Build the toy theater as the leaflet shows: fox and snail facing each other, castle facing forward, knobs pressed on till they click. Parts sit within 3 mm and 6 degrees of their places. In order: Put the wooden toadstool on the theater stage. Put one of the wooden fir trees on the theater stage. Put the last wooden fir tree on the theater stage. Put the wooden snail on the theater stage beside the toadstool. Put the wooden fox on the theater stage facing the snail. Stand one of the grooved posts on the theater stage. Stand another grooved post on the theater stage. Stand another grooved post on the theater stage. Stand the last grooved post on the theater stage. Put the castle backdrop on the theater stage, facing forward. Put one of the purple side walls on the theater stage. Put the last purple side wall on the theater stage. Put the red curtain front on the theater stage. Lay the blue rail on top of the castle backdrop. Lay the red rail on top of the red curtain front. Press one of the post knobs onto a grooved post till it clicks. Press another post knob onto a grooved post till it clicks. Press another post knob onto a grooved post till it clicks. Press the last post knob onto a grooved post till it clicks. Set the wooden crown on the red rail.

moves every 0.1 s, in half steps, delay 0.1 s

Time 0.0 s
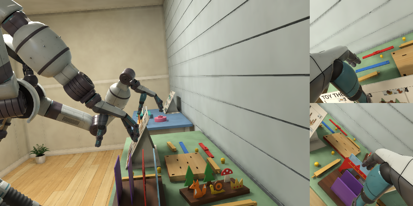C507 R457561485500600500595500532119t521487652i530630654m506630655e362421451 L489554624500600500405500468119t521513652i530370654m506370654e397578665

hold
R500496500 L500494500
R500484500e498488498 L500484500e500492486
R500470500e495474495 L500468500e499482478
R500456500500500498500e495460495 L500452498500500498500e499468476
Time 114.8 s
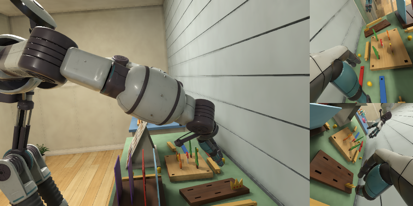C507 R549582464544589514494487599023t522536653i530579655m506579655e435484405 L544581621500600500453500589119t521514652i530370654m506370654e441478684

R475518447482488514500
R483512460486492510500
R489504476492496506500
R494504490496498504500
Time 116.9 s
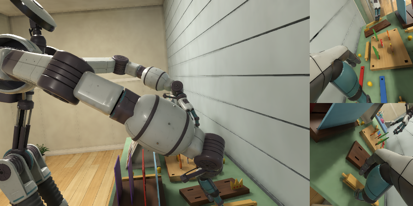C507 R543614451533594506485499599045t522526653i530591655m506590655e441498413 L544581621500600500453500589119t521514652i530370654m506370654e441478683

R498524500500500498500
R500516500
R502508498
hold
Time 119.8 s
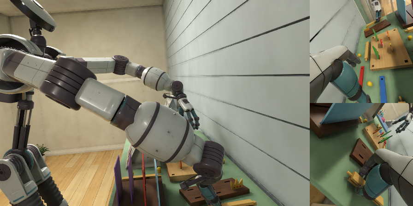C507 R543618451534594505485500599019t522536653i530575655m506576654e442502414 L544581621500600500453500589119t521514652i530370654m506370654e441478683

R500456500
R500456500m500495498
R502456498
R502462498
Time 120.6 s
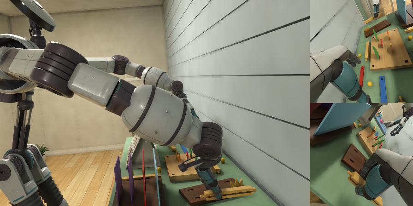C507 R543604451534594505485500599019t522536653i530575655m506576654e439493410 L544581621500600500453500589119t521514652i530370654m506370654e441478683

hold
R500484500
R500468500500502500500
R500452502500508502500t501516496i499489497
R498454508502514506500t501515496
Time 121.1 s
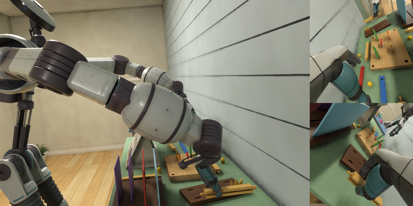C507 R543601451534594505485500599019t522536653i530575655m506576654e438491409 L544581621500600500453500589119t521514652i530370654m506370654e441478683

R500458514504522510500e496464492
R500468518506528512500
R499474520506530514500t502516496i500489496
R496476518506532514500t502518495i500487496m500494498
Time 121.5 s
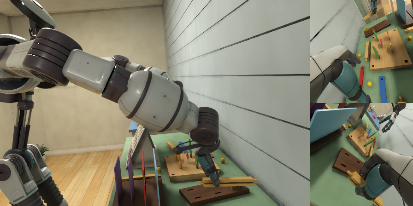C507 R543593453529596503499497600019t522536653i529575655m506576654e437484407 L544581621500600500453500589119t521514652i530370654m506370654e441478683

R496474518506532512500t502520494i500486495m500494497
R494474516504534512500t502521494i500486495m500493497
R496474516504532512500e490480490
R500472518506532514500
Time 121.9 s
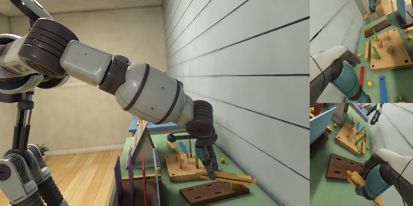C507 R541589457521598501522494597019t522536653i530575655m506576654e436479405 L544581621500600500453500589119t521514652i530370654m506370654e441478683

R498474518506532514500e492482494
R501474520506534512500t502519495i499487496m501494498e494478494
R499474520506534512500t502521493i499486495e494478496
R497476520506532514500
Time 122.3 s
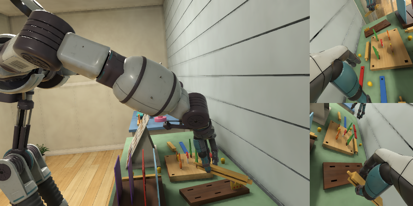C507 R541583460512599501545494589019t522536653i530575655m506576654e434474404 L544581621500600500453500589119t521514652i530370654m506370654e441478683

R499472520504532512500t502521494
R497476520504532514500m500493497
R497480520506532514500
R503472520510532514500
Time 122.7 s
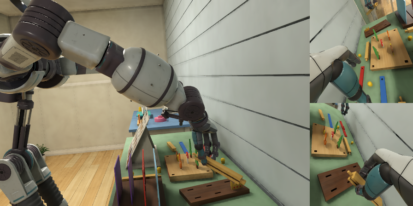C507 R540579465502600503564496576019t522536653i529575655m506576655e435467406 L544581621500600500453500589119t521514652i530370654m506370654e441478683

R503476524514530514500
R503482524516528514500
R505486528520524513500
R507488532524522513500
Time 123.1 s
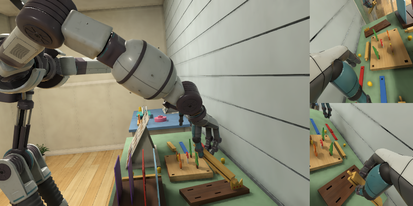C507 R540574470494599513580497560019t522536653i529575655m506576654e437460408 L544581621500600500453500589119t521514652i530370654m506370654e441478683

R507494534528520511500t502518495i500488496m500495498
R509494534530520509500t502516496i500489497
R507494532530518509500t502518495i500488496
R507492532530518509500t502520494i500486495m500494497
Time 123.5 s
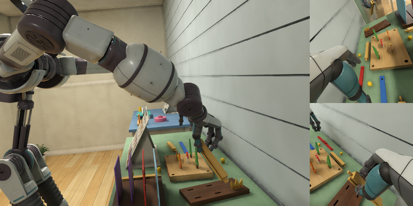C507 R541572477489594532588494547019t522536653i529575655m506576654e436465407 L544581621500600500453500589119t521514652i530370654m506370654e441478683

R505494534530518511500t502521494
R505494534530518511500t502519495i500487496
R505494534530518509500t502521494i500486495
R507494534530518509500
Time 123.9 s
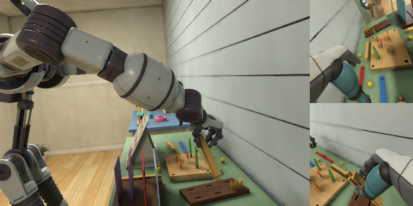C507 R542570485487585552594493535019t522536653i530575655m506576654e435472406 L544581621500600500453500589119t521514652i530370654m506370654e441478683

R505496536530518511500
R507494536530518511500
R505496536530520509500
R505496538530520509500
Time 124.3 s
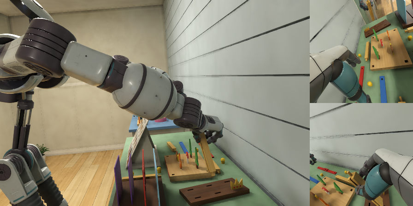C507 R544568493489571569598494521019t522536653i530575655m506576654e434481405 L544581621500600500453500589119t521514652i530370654m506370654e441478683

R505500544530518509500
R511502554532516509500
R518510566530514507500
R522516573526510503500
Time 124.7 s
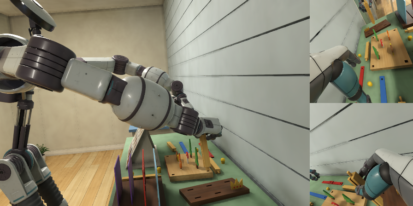C507 R546567502494554584600498508019t522536653i530575655m506576654e433491405 L544581621500600500453500589119t521514652i530370654m506370654e441478683

R524516571520506501500
R522518563516504500500
R521518551512502500500
R515526542510502500500
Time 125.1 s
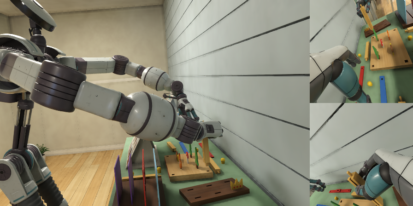C507 R551569516497541591600499503019t522536653i530575655m506576654e437505411 L544581621500600500453500589119t521514652i530370654m506370654e441478683

R511528526
R504530516
R502522504
R498516500
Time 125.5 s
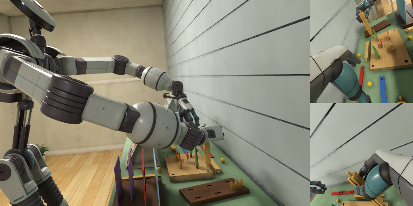C507 R553575522498537593600499503019t522536653i530575655m506576654e439513416 L544581621500600500453500589119t521514652i530370654m506370654e441478683

R498508498
hold
hold
hold
R502504500502502500500
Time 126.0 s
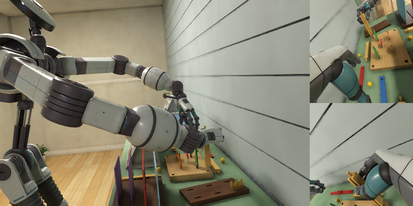C507 R553577522498537593600499502019t522536653i530575655m506576654e439514417 L544581621500600500453500589119t521514652i530370654m506370654e441478683

R502508500
R500510500502500502500
R502508500
R500506500
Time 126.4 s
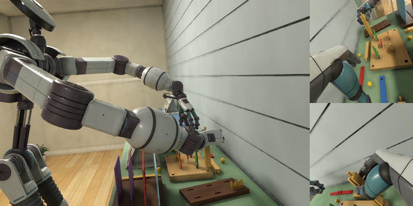C507 R553578522499536593600500502019t522536653i530575655m506576654e439516417 L544581621500600500453500589119t521514652i530370654m506370654e441478683

R498508500e496510500
hold
hold
hold
